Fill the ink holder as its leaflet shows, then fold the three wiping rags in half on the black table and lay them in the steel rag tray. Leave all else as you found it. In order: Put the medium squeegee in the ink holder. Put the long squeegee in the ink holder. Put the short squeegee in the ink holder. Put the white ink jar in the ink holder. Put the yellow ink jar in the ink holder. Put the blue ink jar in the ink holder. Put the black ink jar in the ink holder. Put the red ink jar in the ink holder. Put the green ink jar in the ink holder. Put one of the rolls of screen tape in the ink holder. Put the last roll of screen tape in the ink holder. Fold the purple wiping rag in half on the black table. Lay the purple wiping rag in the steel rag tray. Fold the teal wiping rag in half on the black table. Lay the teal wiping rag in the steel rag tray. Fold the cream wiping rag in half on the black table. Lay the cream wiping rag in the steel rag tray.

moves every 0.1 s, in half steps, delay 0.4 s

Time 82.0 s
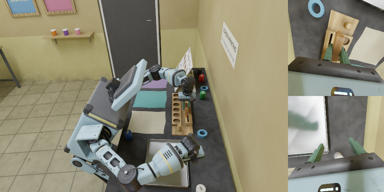C535 R551739430520594528598478504081e469706390 L559736539497600499400497509021e512691600

R509514458489522512497 L510534513
R507512459489520512507 L505534509
R506514457489520512500 L501532506
R507516459489520512500 L500524502e499502504
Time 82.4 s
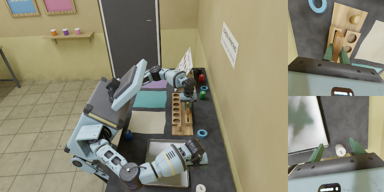C535 R552743420514598517599487489081e471705391 L563743544500600500401500514021e512694603

R507514459489520510500e517494518 L500518502e499502504
R506512467491518509500e514492516 L500512500e500504502
R505508475493514507503 L500508500
R504508483495508505500
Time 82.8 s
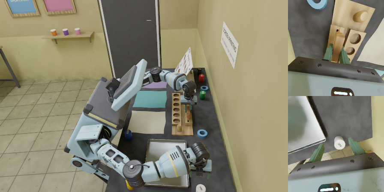C535 R554746411507599508596495474078e474705394 L564750546500600500401500514021e513698604

R502506488496506503495 L500502500
hold
hold
hold
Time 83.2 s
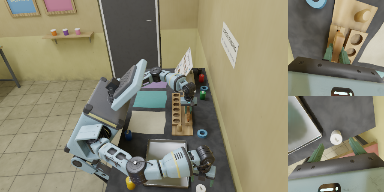C535 R555748404502600501593499463081e478704398 L564752546500600500401500513021e513698605

hold
hold
hold
L502500500
L504500499
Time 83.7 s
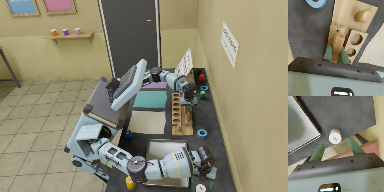C535 R555749403501600500592499461076e479704399 L564753546500600500401500514021e513699605

hold
L500502500
L500506500
L500508500
L500506500
L500506500
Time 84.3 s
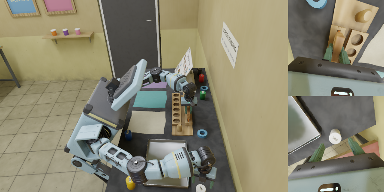C535 R555749403501600500592499461076e479704399 L565753546500600500401500513021e513699604

L502506500
L502506500
L500508500
L498508500
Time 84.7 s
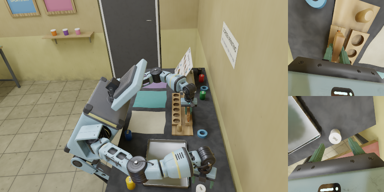C535 R555749403501600500592499461076e479704399 L565754546500600500401500514021e513699604

L500508502
L500508500
L500508500
L500508500
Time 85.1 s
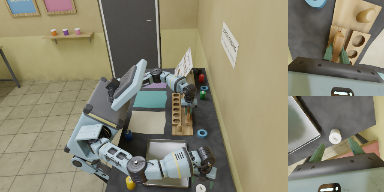C535 R555749403501600500592499461076e479704399 L565756546500600500401500514021e513700604

L500508500
L500508498
L500506498
L500506500
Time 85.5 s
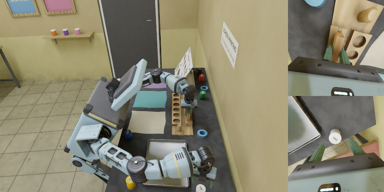C535 R555749403501600500592499461076e479704399 L565758546500600500401500513021e513701604

L500506500
L500500500500500500500
hold
hold
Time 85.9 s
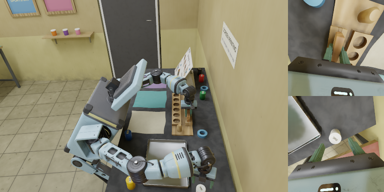C535 R555749403501600500592499461076e479704399 L565759546500600500401500513021e514702604

hold
hold
hold
L500500500500500500525
hold
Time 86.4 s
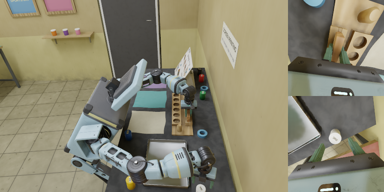C535 R555749403501600500592499461076e479704399 L565759546500600499401500513021e513702605

hold
L500500500502500500500
hold
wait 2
R500502500 L500496500
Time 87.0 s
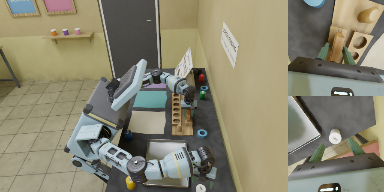C535 R555749403501600500592499461076e479704399 L565759546500600499401500514044e513702605

R500504500 L500490500
R498506500 L500482500
R498510500 L500474502
R498514500 L500464502
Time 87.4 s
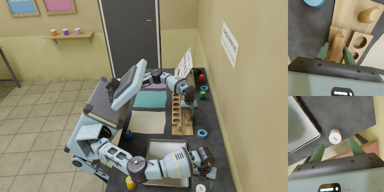C535 R555749403501600500592499461076e479704399 L565759546500600500401500514046e514702604

R498516500 L498458502
R500516498 L494460503500496500500
R500516498 L489464508500492500504
R498516500 L480468515500486500500
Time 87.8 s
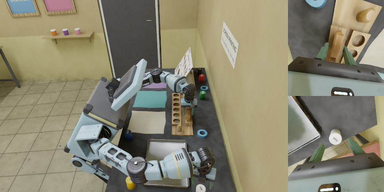C535 R555750403501600500592499461076e478705398 L565755546500600500401500514046e513700604

R498516500 L470472518500480500504
R498514500 L459480524500476500500
R498514500500500502500 L454486530500472502504
R500516502 L452488535500470502500
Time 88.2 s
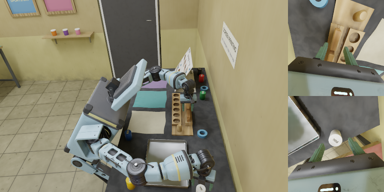C535 R555754403501600500592499461076e478706398 L563746548500600500400500509050e512696605

R502516502 L452488535500470500505e470486548
R500514500 L452488535500468500500
R498512498 L452488533500468502504
R500510500 L452490533500470502500
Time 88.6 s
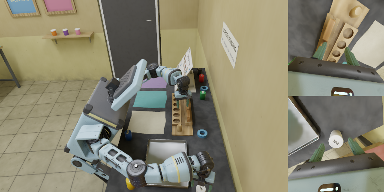C535 R554758403500600500592500461076e478708397 L554742554500600500401500489059e508694614

R500510500 L454490532500470500504
R500510500 L454490534500468502500
R500512498 L454490534500468502505
R502512500 L454490534500470500500
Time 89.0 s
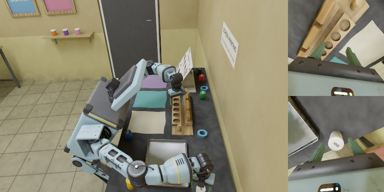C535 R554761403500600500592500461076e478710397 L543739561500600500406500466068e502692624

R500512500 L452490535500470500504
R500510502 L454488532500470502500e464498533
R498510500 L460488530500472502503e466496529
R500510500 L465488525500476502500
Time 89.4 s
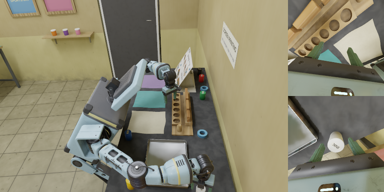C535 R555763403500600500592500461076e478711397 L533737569500600500417500444077e494692634

R500508500 L471490522500480500500
R500504500 L480494515500486500500
R500502500 L487496506500492500500
R500502500 L492498501
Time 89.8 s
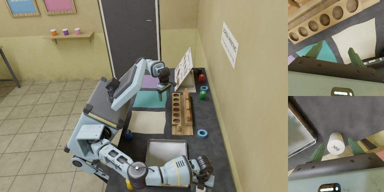C535 R555765403500600500592500461076e478712397 L524735575500600500430500429084e486692641

hold
L500500502500500502500
hold
hold
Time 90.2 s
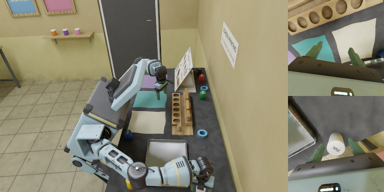C535 R555766403500600500592500461076e478712397 L519733579500600500439500421084e482693645

R500500500500500500460
R500500500500500500460
R500500500500500500460
R500500500500500500460
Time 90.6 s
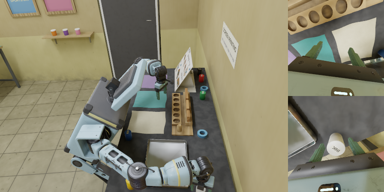C535 R554766403500600500592500461076e478712397 L519733579499600500439499421084e482693645

R500500500500500500490
R500500500500500500490
R500500500500500500490
hold
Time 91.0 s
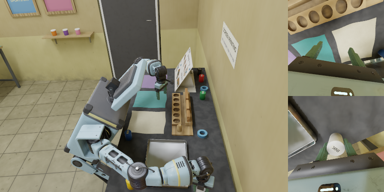C535 R555766403500600500592500461048e478712397 L519733579499600500439499421084e482693645

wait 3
R498494500
R496488503
R496476503
R495466505
R493454505e496474497
R489446508e491470495
R486444514e491474495 L500500500
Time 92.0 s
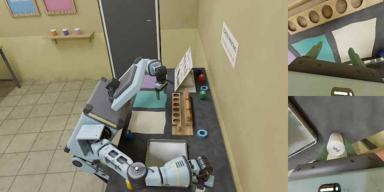C535 R554765403500600500592500461048e477712396 L519733579499600500439499421084e482693645

R487448526e494476497
R487462540500496500500
R487470552500494500500
R485478565500494500500
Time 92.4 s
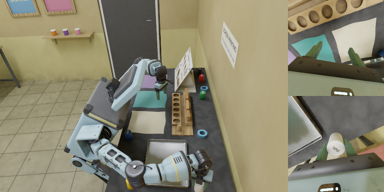C535 R552756405500600500592500461048e476707396 L519733579499600500439499421084e482693645

R484484575500492500500
R481488581500490502500
R479490584502490502500e510488513
R481494581502492500500
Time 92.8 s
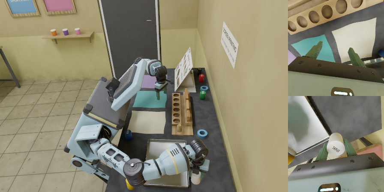C535 R549746415500600500593499464048e475703395 L519733579499600500439499421084e482693645

R483494581500492500500
R483494581500490500500
R483490581500490500500
R481492581500492500500e520490528
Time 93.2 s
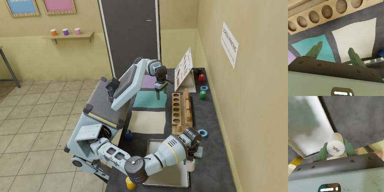C535 R545744430500600500595500470048e477702397 L519733579499600500439499421084e482693645

R481496583502492500500e522490531
R481496581502490500500e523490533
R482494577500490500500
R486494564500494500500
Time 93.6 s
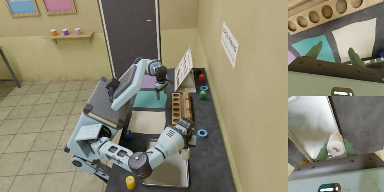C535 R541743451500600500597500477048e481701402 L519733579499600500439499421084e482693645

R489494552500496502500
R493494535500496502500
R495496521
R497498510502498500500
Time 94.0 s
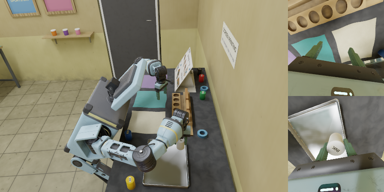C535 R537742468501600500599499484048e486698410 L519733579499600500439499421084e482692645

hold
hold
hold
B500502500
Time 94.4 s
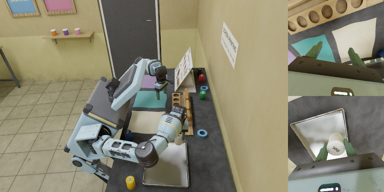C535 R536741475500600500599500485048e489698415 L519733579499600500439499421084e482693645

B500506500
B499511500
B499515500
B499519500
B498522501
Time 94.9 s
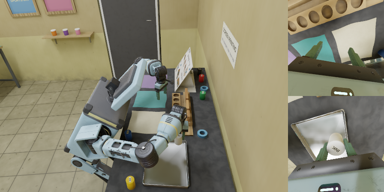C535 R536741475500600501599500486048e489698415 L519733579499600500439499421084e482693645

B498526501
B498529500
B498531500
B497533501
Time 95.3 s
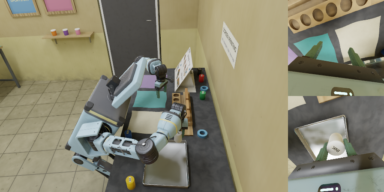C535 R536741480500600501599500486048e489698421 L520733584499600500439499421084e483693651

B497535501
B498536500
B498537500
B497537501
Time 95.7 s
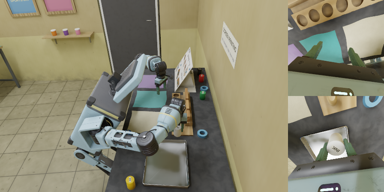C535 R537741493500600501599500486048e490698434 L520733596499600500439499421084e483693664

B497537501
B497536501
B498534500
B498532500
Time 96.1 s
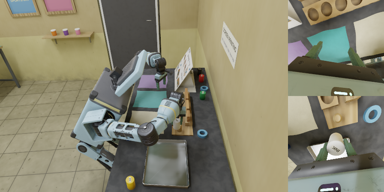C535 R538741511500600501599500486048e491698450 L521733614499600500439499421084e484693680

B498530500
B498528501
B498525501
B498521500
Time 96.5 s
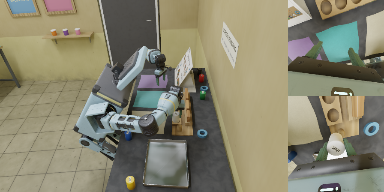C535 R539741525500600501599500487048e493698466 L522733629499600500439499421084e485693696

B499517500
B499513500
L500500498 B499509500
hold
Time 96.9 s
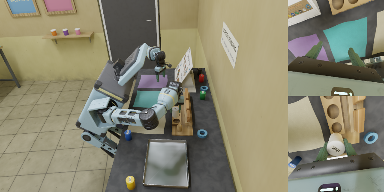C535 R540741540500600500599500487048e494698479 L523733643499600500439499421084e485693709

hold
hold
hold
hold
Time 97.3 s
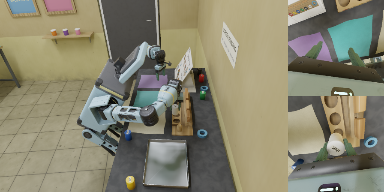C535 R540741546500600500599500487048e494698485 L523733649499600500439499421084e485693715

R502502502
R504508499
R506514497
R508520499
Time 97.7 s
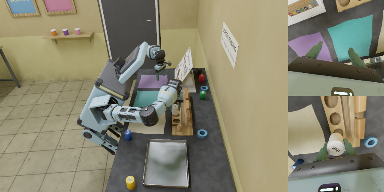C535 R540741545500600501599500487048e494698485 L523733649499600500439499421084e485693715

R510526499
R508528499498500498500
R506528497
R504528498
